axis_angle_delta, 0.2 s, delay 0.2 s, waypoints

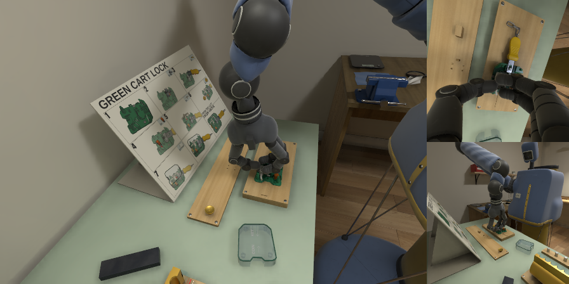R 529 103 42, -18 -15 -97, -97 -12 20, 0, tips 0 -12 158, 15 5 158, -15 13 161. Camera 487 543 475, 28 -74 -62, -95 -30 -8

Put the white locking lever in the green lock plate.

position: 0.0 0.0 -0.6; gripper: 0.1; thumb: 0.0 0.4 -0.2; index: 0.0 0.0 0.0; middle: 0.0 -1.1 -0.6
